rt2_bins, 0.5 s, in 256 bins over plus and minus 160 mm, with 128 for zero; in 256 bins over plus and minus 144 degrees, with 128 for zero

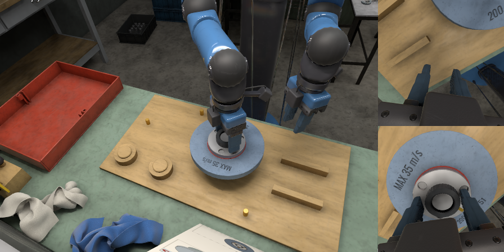R 506 79 969, 0 0 -100, -69 -73 0, 65. L 398 226 969, 9 -8 -99, -68 -73 0, 36. Base. Camera 912 224 1526, -55 -35 -76, -43 90 -10

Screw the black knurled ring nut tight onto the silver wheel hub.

0 128 128 128 128 128 180 79 128 128 128 128 128 128 157 128 128 128
